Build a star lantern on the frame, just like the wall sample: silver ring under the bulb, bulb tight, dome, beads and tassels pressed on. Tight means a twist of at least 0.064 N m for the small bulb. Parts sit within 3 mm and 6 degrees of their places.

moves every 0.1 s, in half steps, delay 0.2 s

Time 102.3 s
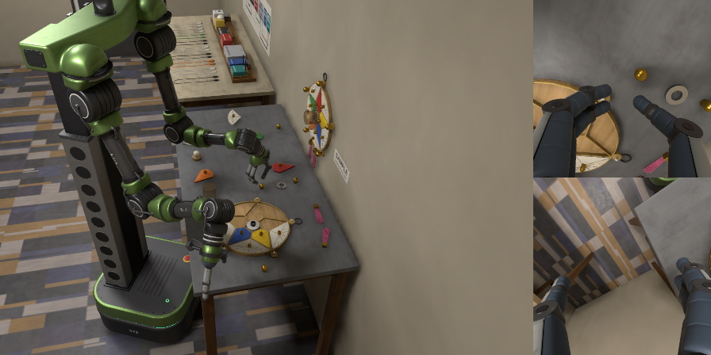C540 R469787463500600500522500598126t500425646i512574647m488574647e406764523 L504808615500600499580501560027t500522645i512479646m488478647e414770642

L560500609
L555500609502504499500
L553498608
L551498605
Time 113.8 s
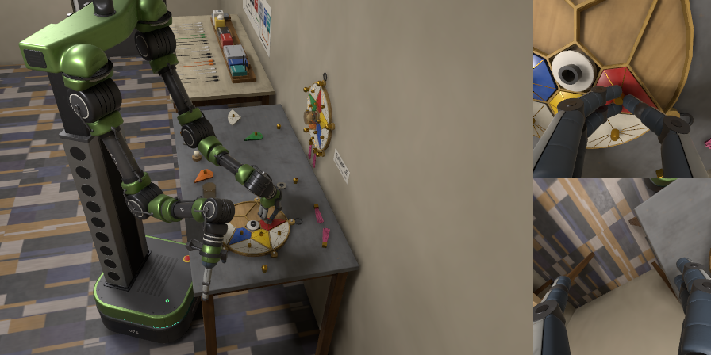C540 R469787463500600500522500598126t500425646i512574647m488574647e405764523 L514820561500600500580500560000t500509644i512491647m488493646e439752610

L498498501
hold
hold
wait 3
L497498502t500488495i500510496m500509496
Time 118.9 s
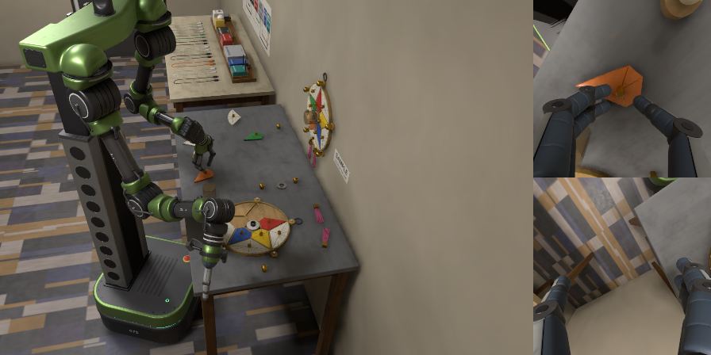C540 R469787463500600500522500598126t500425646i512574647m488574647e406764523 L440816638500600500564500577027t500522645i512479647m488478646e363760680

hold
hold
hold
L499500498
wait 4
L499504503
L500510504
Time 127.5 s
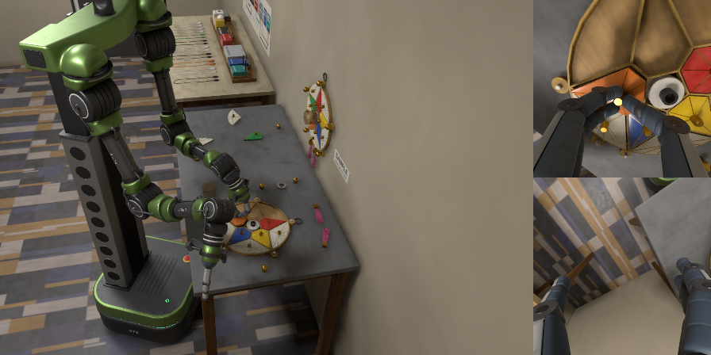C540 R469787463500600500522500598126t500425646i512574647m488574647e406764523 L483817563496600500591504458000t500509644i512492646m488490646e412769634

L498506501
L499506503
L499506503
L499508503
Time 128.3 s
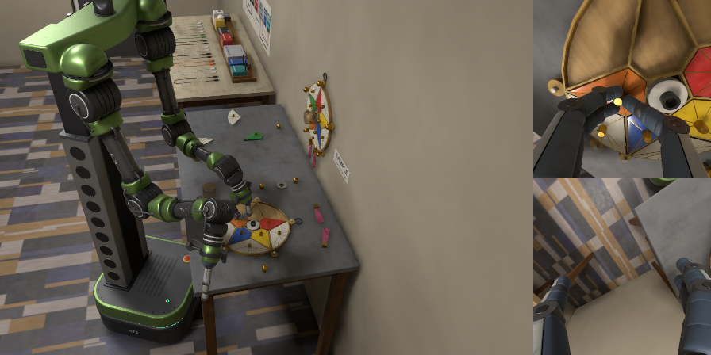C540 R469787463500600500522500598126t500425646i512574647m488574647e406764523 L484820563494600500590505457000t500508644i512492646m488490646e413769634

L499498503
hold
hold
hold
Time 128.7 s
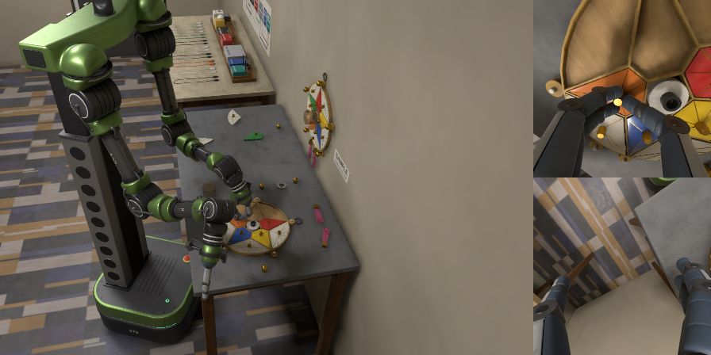C540 R469787463500600500522500598126t500425646i512574647m488574647e406764523 L484820563494600500590505457000t500508644i512492646m488490646e413769634

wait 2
Lt500489495i500510496m500510496
Lt500496498i500503498m500504498
Lt500507501i500493500m500494500
L499498503t500513502i500487501m500489501
Lt500514502i500486501m500488501
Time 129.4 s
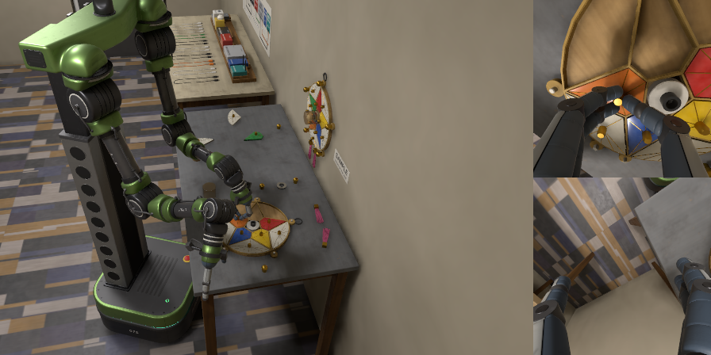C540 R469787463500600500522500598126t500425646i512574647m488574647e406764523 L484820563494600500590505457003t500510644i512491646m488489646e413769634

Lt500510501i500487501m500489501
L497498502t500504500i500495500m500496500
Li500499500
Li500502500m500502500
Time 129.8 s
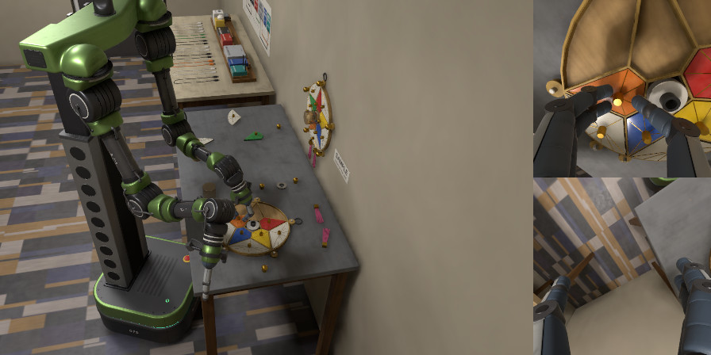C540 R469787463500600500522500598126t500425646i512574647m488574647e406764523 L484820563494600500590505457028t500522646i512478647m488478647e413769634

hold
Lm500501500
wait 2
L499486503
L499470505500498500500
L499454517500492500500
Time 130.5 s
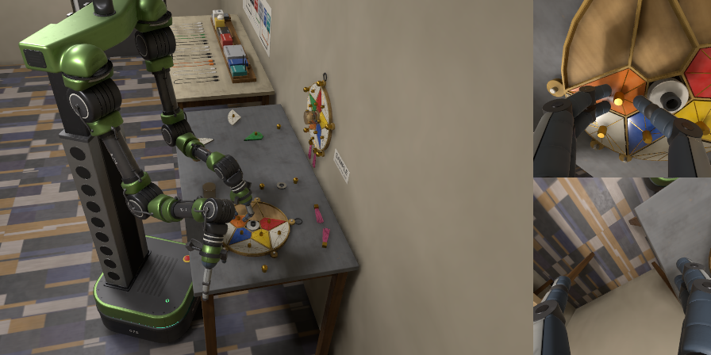C540 R469787463500600500522500598126t500425646i512574647m488574647e406764523 L484819563494600500590505457027t500523645i512479647m488479647e413769634

L498446532500486500500
L500452558500476500500
L502462582500466500500
L505476599502460499500
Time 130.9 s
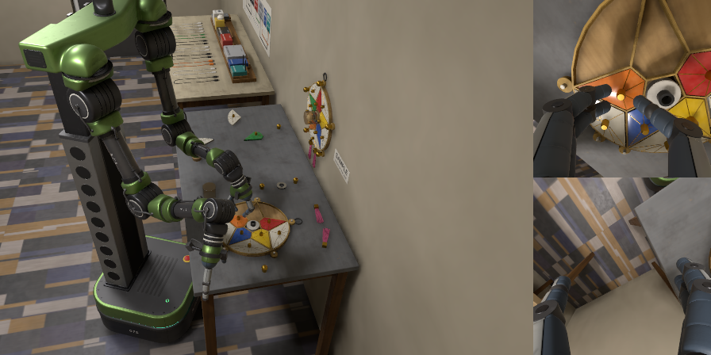C540 R469787463500600500522500598126t500425646i512574647m488574647e406764523 L484812566494600500592505462027t500523645i512479647m488479647e412769636

L506486604502456499500
L507494603502456499500
L508498600502456499500
L507498598502458499500
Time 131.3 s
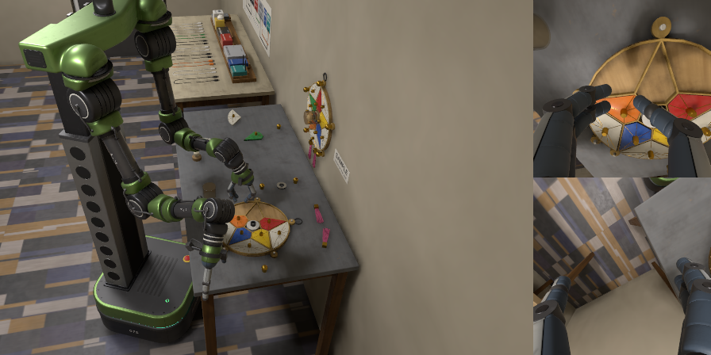C540 R469787463500600500522500598126t500425646i512574647m488574647e406764523 L485808584495600498599505488027t500523645i512479647m488479647e407771643

L506496596502458499500
L505498595502458499500
L503500596502456499500
L504502597502456499500
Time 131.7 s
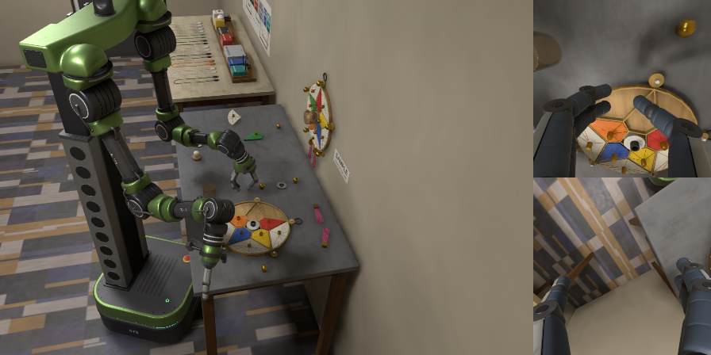C540 R469787463500600500522500598126t500425646i512574647m488574647e406764523 L486808599496600498599504510027t500523645i512479647m488479647e402771648

L504500597502458499500
L505500599502458499500
L504498597502458499500
L507498598502456499500
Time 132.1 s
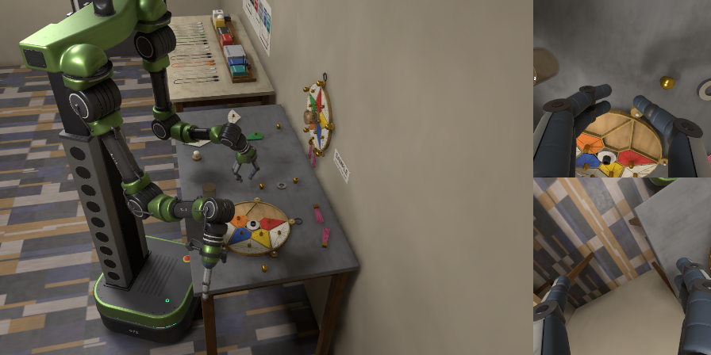C540 R469787463500600500522500598126t500425646i512574647m488574647e406764523 L487808616497600497593504536027t500523645i512479647m488479647e398772651

L509500597503456498500
L507502598503458498500
L505504599502458499500
L504502600503458501500
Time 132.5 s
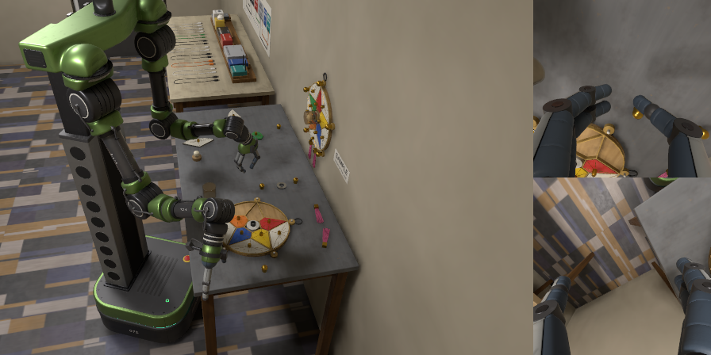C540 R469787463500600500522500598126t500425646i512574647m488574647e406764523 L489808634499600497579503561027t500523645i512479647m488479647e396772651

L505502599503456501500
L507500598503456501500
L506500596502456499500
L506500596502458499500
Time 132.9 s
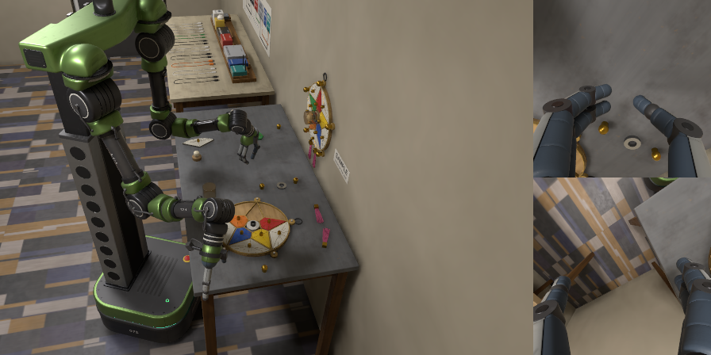C540 R469787463500600500522500598126t500425646i512574647m488574647e406764523 L490808649499600497563503577027t500523645i512479647m488479647e396772651

L505498599503458498500
L505498599503458501500
L503498598503456501500
L503496598503456501500
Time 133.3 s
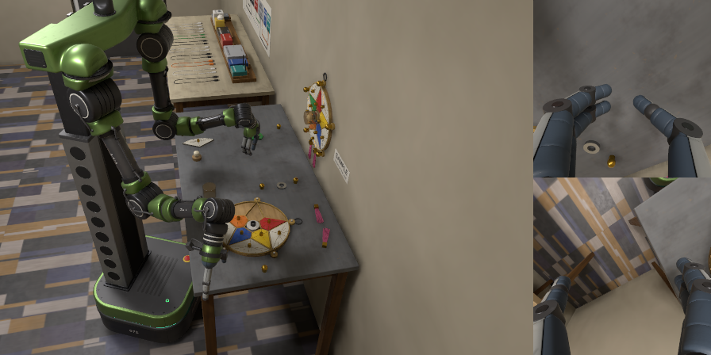C540 R469787463500600500522500598126t500425646i512574647m488574647e406764523 L491809666500600497542502591027t500523645i512479647m488479647e400772651

L500498598503456501500
L502494597503458501500
L503494596503458501500
L508494595503458501500
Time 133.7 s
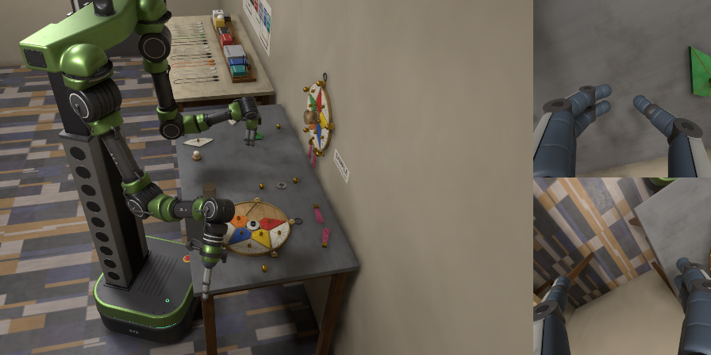C540 R469787463500600500522500598126t500425646i512574647m488574647e406764523 L492808685500600498513502599027t500523645i512479647m488479647e406771652

L508500595503456501500
L509504597503456501500
L507504598503458501500
L505508595503460501500
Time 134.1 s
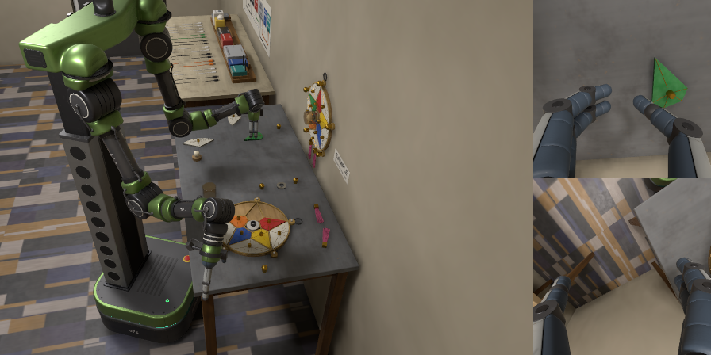C540 R469787463500600500522500598126t500425646i512574647m488574647e406764523 L493808702500600499487501599027t500523645i512479647m488479647e416770657

L503514584502464499500
L503522563502472499500
L502528543502480499500
L502530522
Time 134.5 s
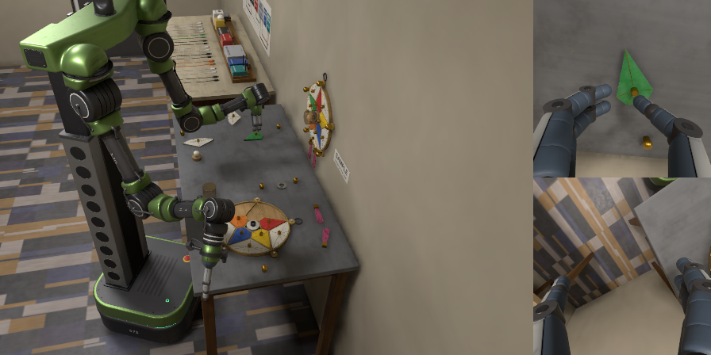C540 R469787463500600500522500598126t500425646i512574647m488574647e406764523 L494811717500600500466500594027t500523645i512479647m488479647e423767663

L499526510500494500500
L497516502
hold
L497502499
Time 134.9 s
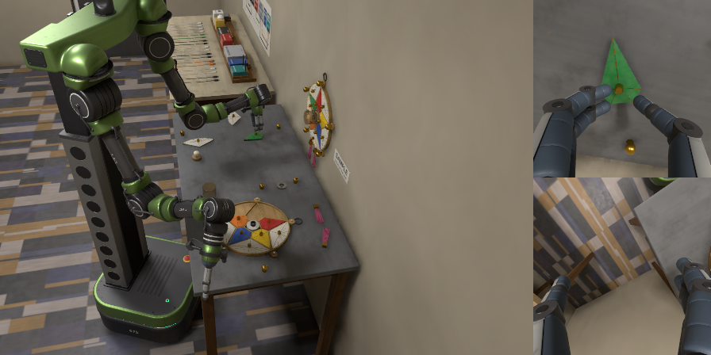C540 R469787463500600500522500598126t500425646i512574647m488574647e406764523 L495815720500600500461500592027t500523645i512479647m488479647e425767664

hold
hold
hold
hold
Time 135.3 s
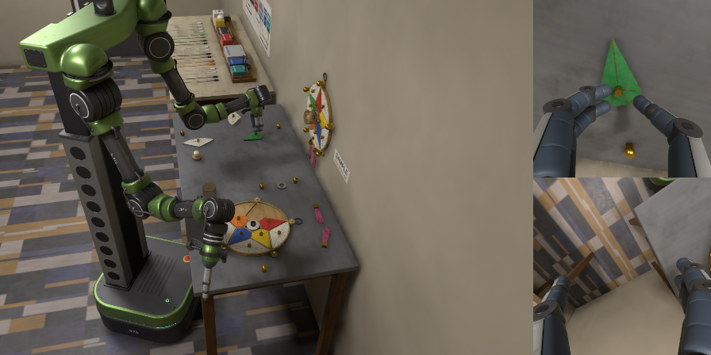C540 R469787463500600500522500598126t500425646i512574647m488574647e406764523 L495816720500600500461500592027t500523645i512479647m488479647e425767664

L499498498
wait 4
L499502498
L501508497502502499500
L501512497
L499512498
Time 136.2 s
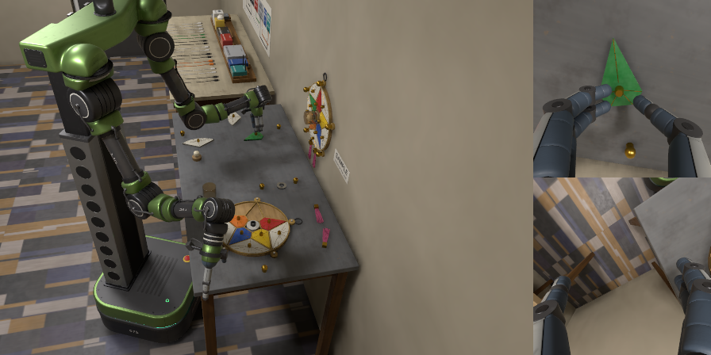C540 R469787463500600500522500598126t500425646i512574647m488574647e406764523 L495817719500600500462500592027t500523645i512479647m488479647e425767664

L497512499
L498512501
L498514501
L499512503
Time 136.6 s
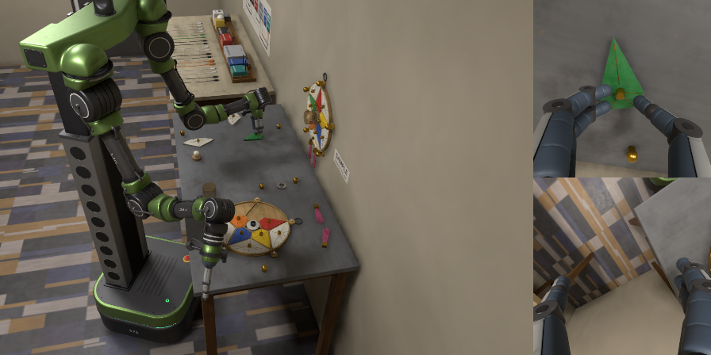C540 R469787463500600500522500598126t500425646i512574647m488574647e406764523 L495819719500600500462500592027t500523645i512479647m488479647e424767664

L498510501
L498506501
hold
hold
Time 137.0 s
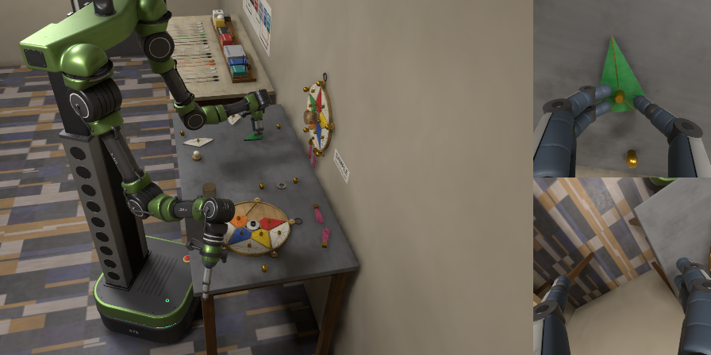C540 R469787463500600500522500598126t500425646i512574647m488574647e406764523 L495821719500600500462500592027t500523645i512479647m488479647e424767664

L499500498
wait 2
Lt500496500i500505500m500505500
hold
Lt500496500i500505500m500505500
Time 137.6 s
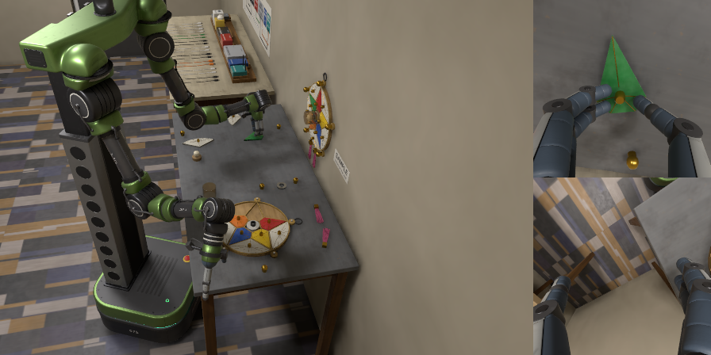C540 R469787463500600500522500598126t500425646i512574647m488574647e406764523 L495821719500600500462500592027t500522645i512479647m488479647e424767664

Lt500496500i500505500m500505500
Lt500496500i500505500m500505500
Lt500496500i500505500m500505500
Lt500496500i500505500m500505500
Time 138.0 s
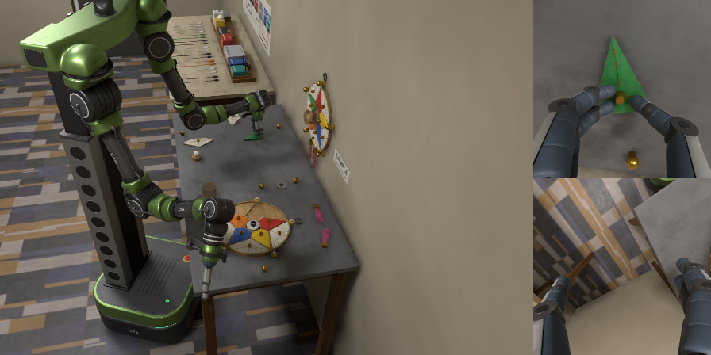C540 R469787463500600500522500598126t500425646i512574647m488574647e406764523 L495821719500600500462500592016t500518645i512485647m488485647e424767664

Lt500496500i500505500m500505500
Lt500496500i500505500m500505500
Lt500501500i500506500m500505500
Lt500499499i500502499m500501499
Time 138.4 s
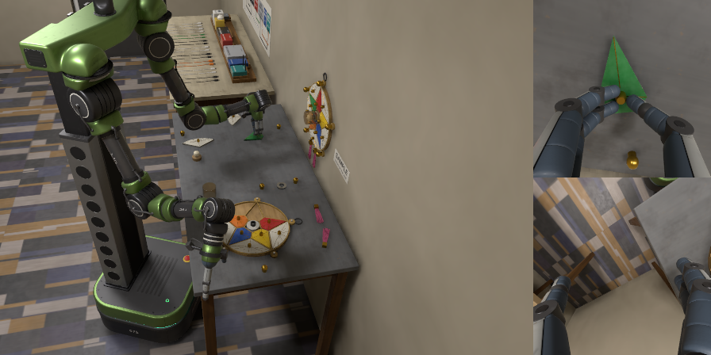C540 R469787463500600500522500598126t500425646i512574647m488574647e406764523 L495821719500600500462500592007t500513645i512490647m488490647e424767664

Lt500492497i500506497m500505497
Lt500485494i500509495m500508496
Lt500483492i500511494m500511495
Lt500485493i500512495
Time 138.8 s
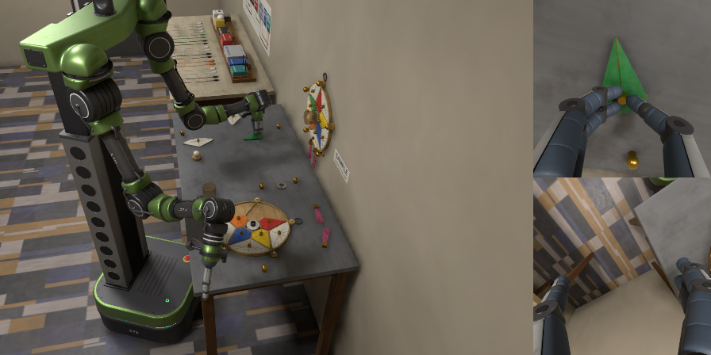C540 R469787463500600500522500598126t500425646i512574647m488574647e406764523 L495821719500600500462500592003t500512645i512492647m488493646e424767664

Li500513494
Lt500487494
hold
L498494501
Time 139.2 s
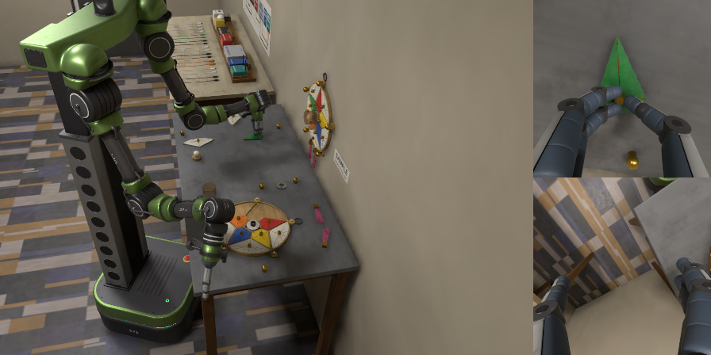C540 R469787463500600500522500598126t500425646i512574647m488574647e406764523 L495821719500600500462500592000t500510644i512491646m488494646e424767664

L497482499
L499464498
L499444494
L498430480500506500500
L497428453501518502500
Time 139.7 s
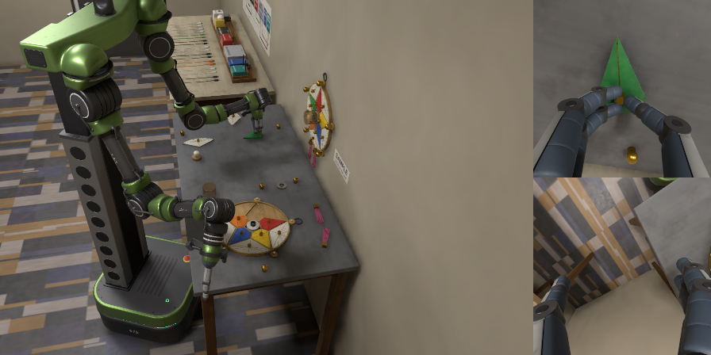C540 R469787463500600500522500598126t500425646i512574647m488574647e406764523 L495816719501600501462500592000t500510644i512491646m488494646e424767664

L496438426501532502500
L497460409500540500500
L497480402498542501500
L501494400498542501500
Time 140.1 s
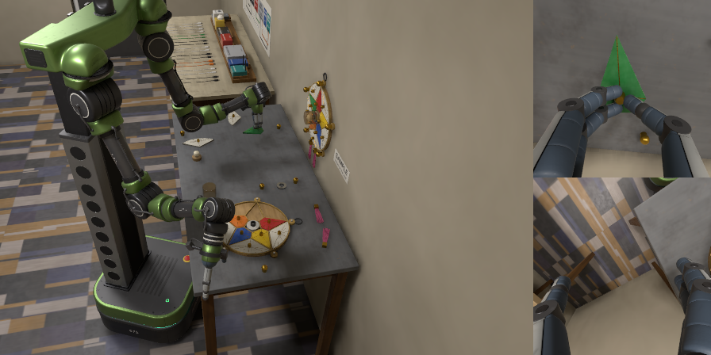C540 R469787463499600500522500598126t500425646i512574647m488574647e406764523 L495806709500600501476499597000t500510644i512491646m488494646e421768660

L503500398498542501500
L503502398498544501500
L502502401499544498500
L502500401499544498500
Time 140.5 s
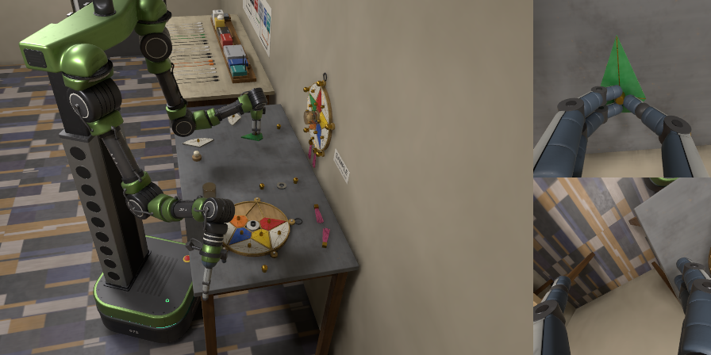C540 R469787463499600500522500598126t500425646i512574647m488574647e406764523 L496805691500600501501499600000t500510644i512491646m488494645e414770654

L501500400497542499500
L502500401498542501500
L503500403498542501500
L501500404500544500500
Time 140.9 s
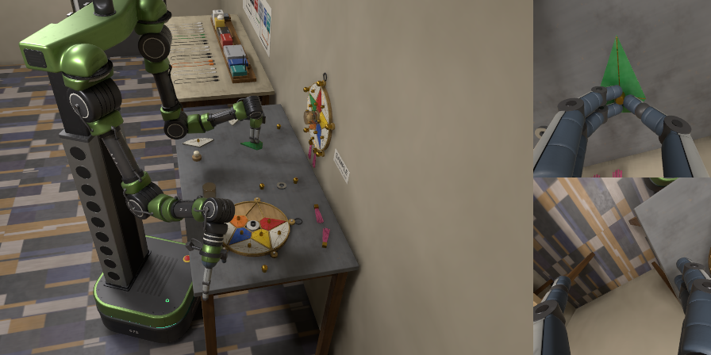C540 R469787463500600500522500598126t500425646i512574647m488574647e406764523 L496805674500600501527499596000t500510644i512491646m488494645e408771651

L500502402499544498500
L500502398497542499500
L502500397497542499500
L500500398498542501500
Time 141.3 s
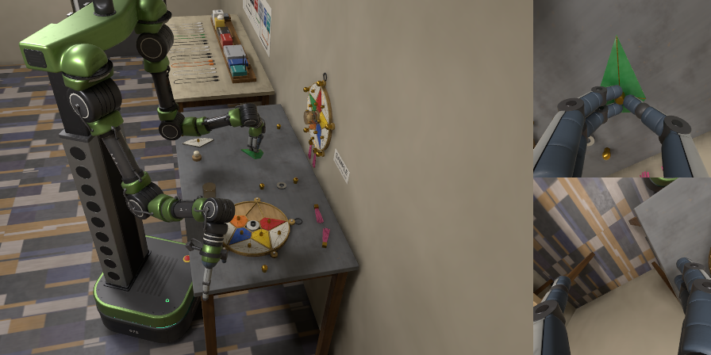C540 R469787463500600500522500598126t500425646i512574647m488574647e406764523 L497806654500600501554499584000t500510644i512492646m488494645e404771650

L501500400498544501500
L499500401497544499500
L500500402497542499500
L498498403499542498500
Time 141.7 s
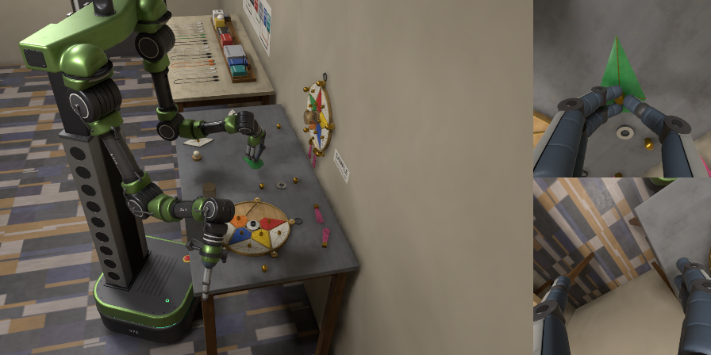C540 R469787463499600500522500598126t500425646i512574647m488574647e406764523 L497806639500600501571500570000t500510644i512492646m488494645e404771649

L501498404500542500500
L503496403500544500500
L506496401498544501500
L505496399497542499500
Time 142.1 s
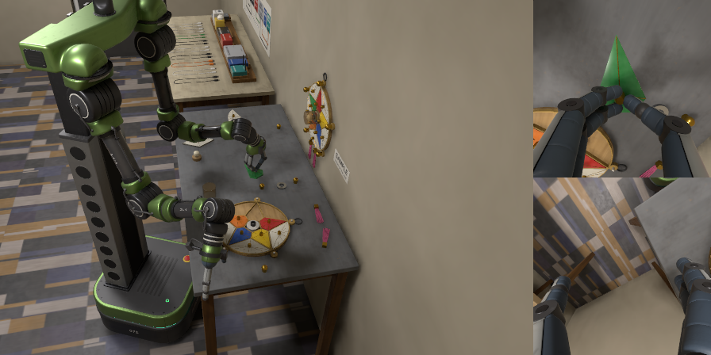C540 R469787463500600500522500598126t500425646i512574647m488574647e406764523 L498806619500600501588499547000t500510644i512492646m488494645e406771647

L504496400497542499500
L502496401497542499500
L502496401498544501500
L502500401498544501500
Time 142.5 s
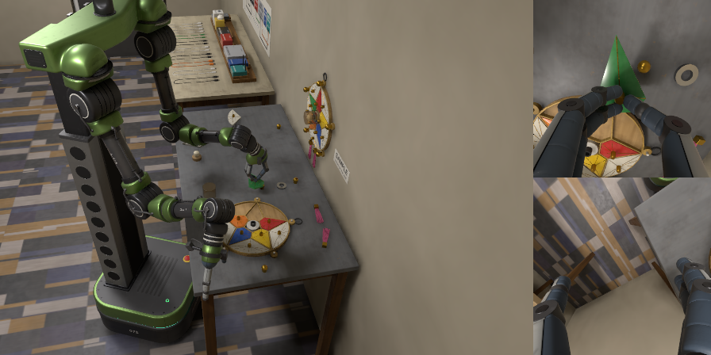C540 R469787463500600500522500598126t500425646i512574647m488574647e406764523 L499805604500600501597499526000t500510644i512492646m488494645e410770643

L500504402500542500500
L501506404499542498500
L501512408497542499500
L502522417497538499500
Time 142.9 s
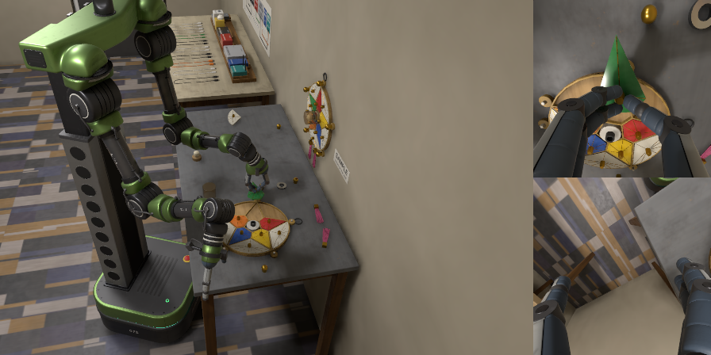C540 R469787463500600500522500598126t500425646i512574647m488574647e406764523 L499806584500600501600500497000t500510644i512492646m488494645e415769638

L501532432498530501500
L500538456500520500500
L497538476
L496534493
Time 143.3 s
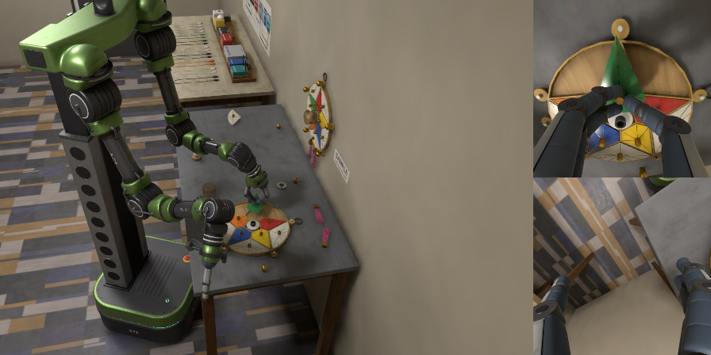C540 R469787463500600500522500598126t500425646i512574647m488574647e406764523 L500812573500600501598500480000t500510644i512492646m488494645e418768633

L496526500497502499500
hold
L498506504
hold
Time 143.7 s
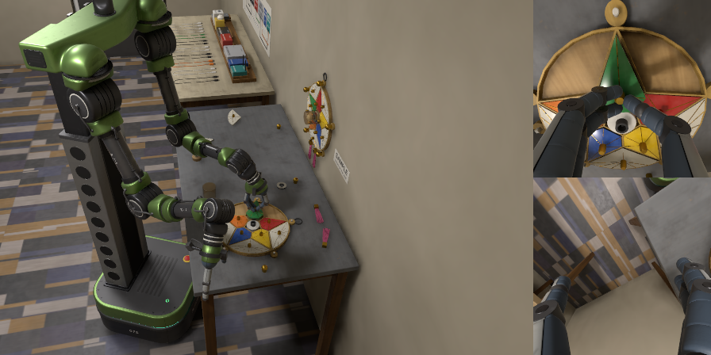C540 R469787463500600500522500598126t500425646i512574647m488574647e406764523 L499816573500600500598500479000t500510644i512492646m488494645e417768633

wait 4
L499498503
hold
hold
L499500503
L499502505
L497504507500502500500
L497506507
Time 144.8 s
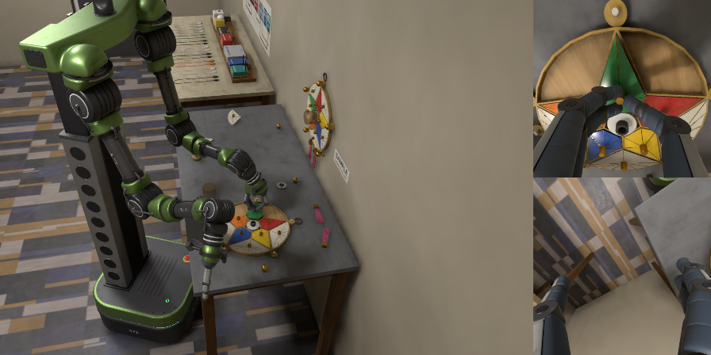C540 R469787463500600500522500598126t500425646i512574647m488574647e406764523 L500816573500600500598500479000t500510644i512492646m488494645e417768634

L498508504
L497508502
L497508502
L497506502t500488495i500511495
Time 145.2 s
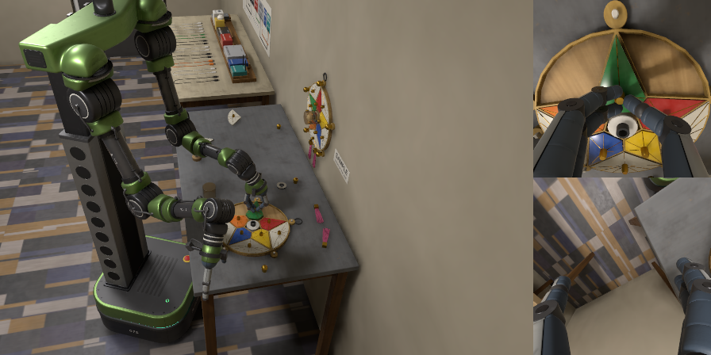C540 R469787463500600500522500598126t500425646i512574647m488574647e406764523 L499818573500600500598500478000t500510644i512492646m488494645e417768634

L498506504t500491496i500509496m500506497
L498498504t500489495i500510496m500507497
Lt500488495m500508497
hold
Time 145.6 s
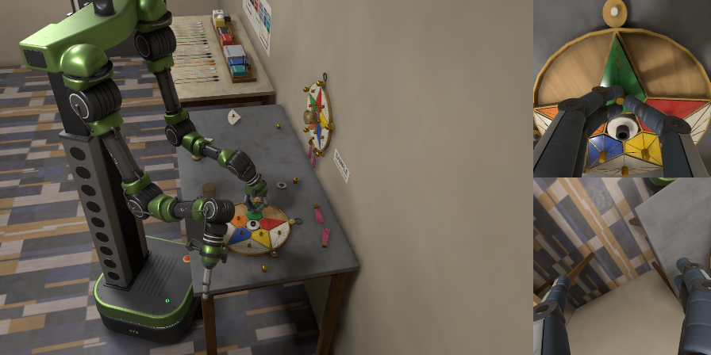C540 R469787463500600500522500598126t500425646i512574647m488574647e406764523 L500819573500600500598500478000t500511644i512492646m488495645e417768634

Li500511495
hold
hold
Lt500486494i500512495m500509496
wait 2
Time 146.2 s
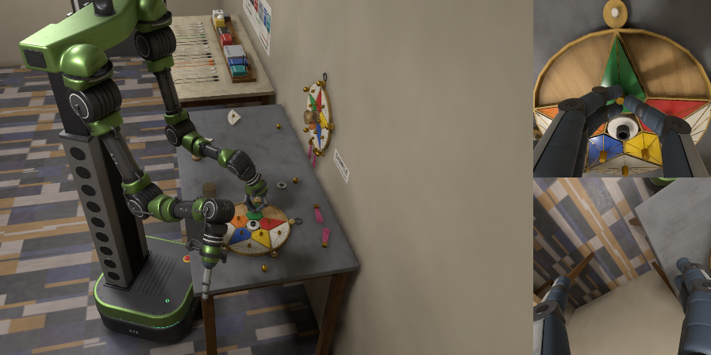C540 R469787463500600500522500598126t500425646i512574647m488574647e406764523 L499818573500600500598500478000t500510644i512492646m488495646e417768634

L498502501
L498504501
hold
L498504501t500489495i500510495m500507496
L498506501t500491496i500508496m500506497
L498506501
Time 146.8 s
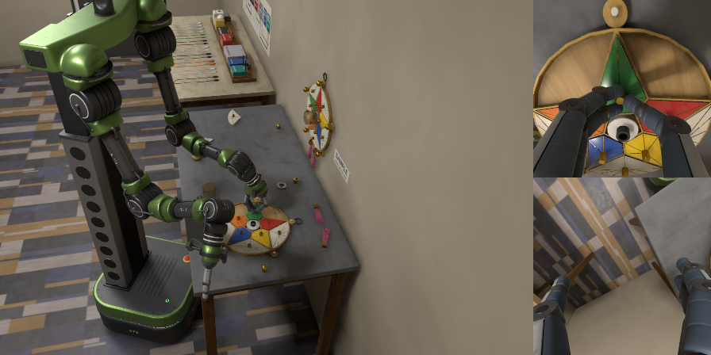C540 R469787463500600500522500598126t500425646i512574647m488574647e406764523 L499819573500600500598500478000t500510644i512492646m488495646e417768634

L498504501
L498498501t500489495i500511496m500508497
hold
hold
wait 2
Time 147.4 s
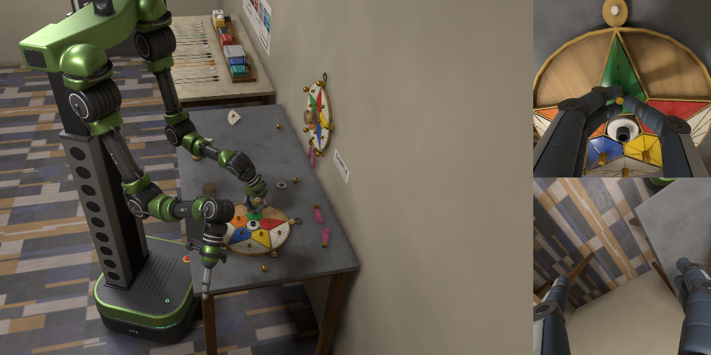C540 R469787463500600500522500598126t500425646i512574647m488574647e406764523 L499819573500600500598500478000t500510644i512492647m488494646e417768634

hold
Lt500490496i500509496m500507497
L499500503t500497498i500502498m500499499
Lt500507500i500492499m500489500
Lt500512501i500488500m500485501
Lt500513501i500487500m500484501
Lt500508501m500489501
Li500496500m500496500
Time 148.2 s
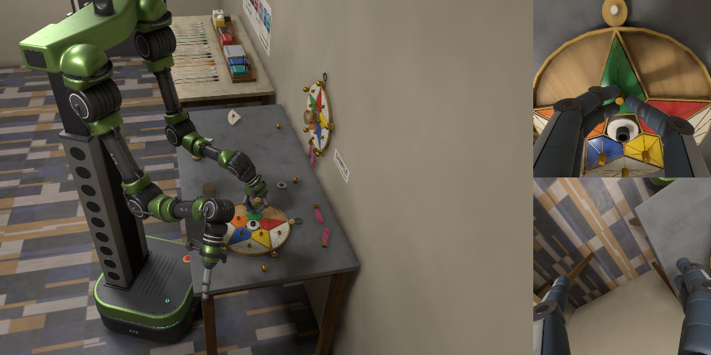C540 R469787463500600500522500598126t500425646i512574647m488574647e406764523 L499819573500600500598500478016t500517645i512484646m488485646e417768634

hold
Li500501500m500501500
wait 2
L499486503
L498472504
L495456515500496500500
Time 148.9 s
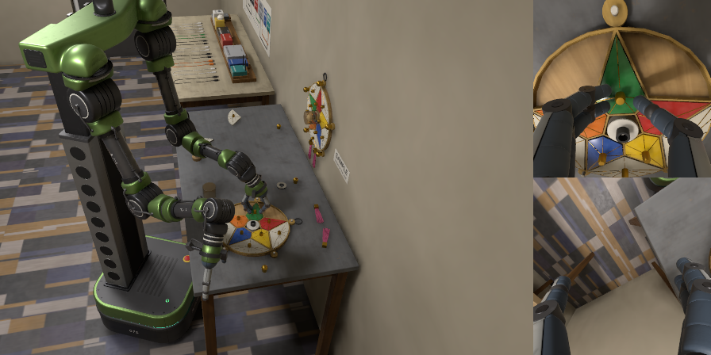C540 R469787463500600500522500598126t500425646i512574647m488574647e406764523 L499819573500600500598500478027t500523645i512479646m488478646e417768634

L490446529500492500500
L484450559500484500500
L478462588500476500500
L475480610500472500500
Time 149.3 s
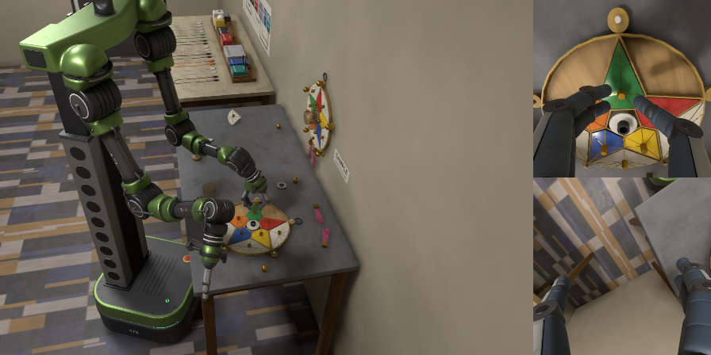C540 R469787463500600500522500598126t500425646i512574647m488574647e406764523 L498811577500600500598500482027t500523645i512479646m488478646e415769636

L475492619501470502500
L476496621501468502500
L478496620500468500500
L479496626500468500500
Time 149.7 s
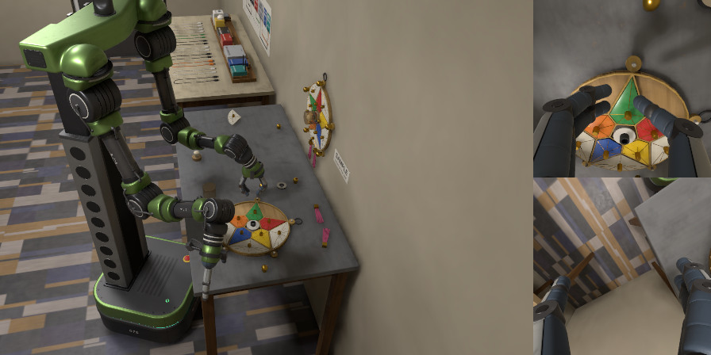C540 R469787463500600500522500598126t500425646i512574647m488574647e406764523 L494808597500600500600500499027t500523645i512479646m488478646e407771645

L480496631502468499500
L478498632503468501500
L476498628503470501500
L476498624503470501500
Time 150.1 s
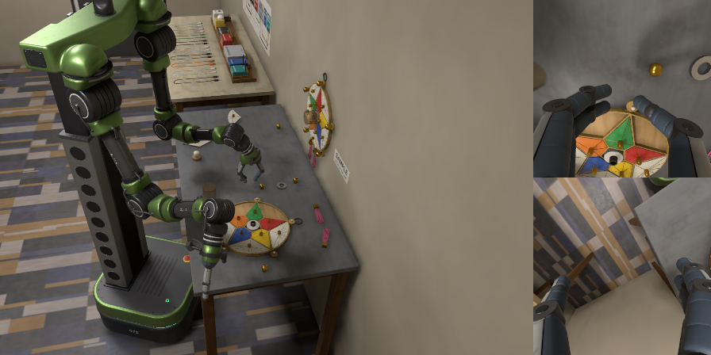C540 R469787463500600500522500598126t500425646i512574647m488574647e406764523 L491808616500600499599500516027t500523645i512479646m488478646e397772651

L476496621502470499500
L473496619502468499500
L470496618500468500500
L473500619500468500500
